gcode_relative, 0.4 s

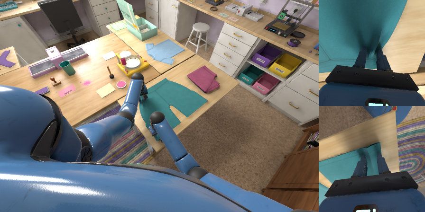R 369 123 15, 0 1 -100, -76 65 0, 31. L 596 326 14, 0 0 -100, -61 79 0, 31. Base. Head 18 58. Camera 94 21 825, 50 16 -85, 31 -95 0

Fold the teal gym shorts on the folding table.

T1 G91 G1 X3.0 Y-2.8 Z-0.6 A0.0 B0.0 C0.1 S23.5
T2 G91 G1 X2.7 Y-3.7 Z-0.4 A0.1 B0.0 C0.0 S23.6
